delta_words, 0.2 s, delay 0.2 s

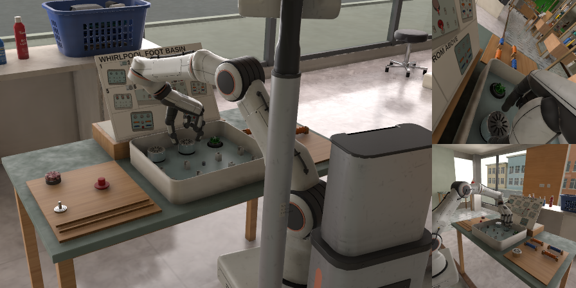R -87 689 1540, 4 100 0, 94 -4 33, 37, tips 21 26 177, 21 105 178, 9 64 89, -15 61 79, -31 60 72. Base. Camera 754, 1 42 91, 100 -2 0

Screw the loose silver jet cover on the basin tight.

R up 8 ccw 40 open 5t500497499i500504500m500499510r500497511l502495508 B500500500
